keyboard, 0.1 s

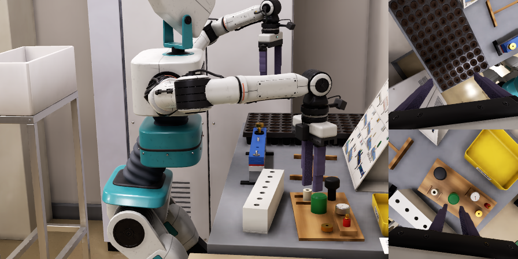R 284 527 1442, -1 100 1, 38 2 -92, 37. L 279 397 2266, 0 100 -1, -49 0 -87, 128. Base. Camera 615, -1 25 97, 100 3 0

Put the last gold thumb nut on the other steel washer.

R> d3 f3 s25 e3
